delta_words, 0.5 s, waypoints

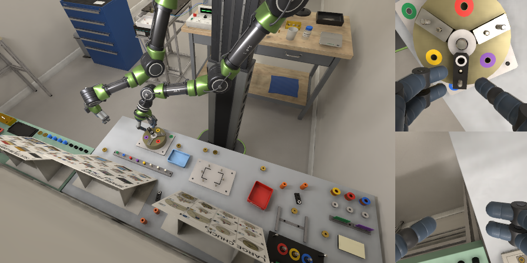R -613 857 718, 0 100 0, 82 0 -58, 50, tips 0 -34 131, 12 33 132, -12 33 132. L -320 853 647, 0 100 0, -81 0 -59, 31, tips 0 24 146, 12 -23 146, -12 -24 147. Base. Camera 1808, -4 81 58, 100 4 0

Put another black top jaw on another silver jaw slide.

R right 0 open 1t500500500i500500500m500501500 L right 101 up 18 near 154 ccw 23 open 1t500500500i500500500m500500500 B500500500
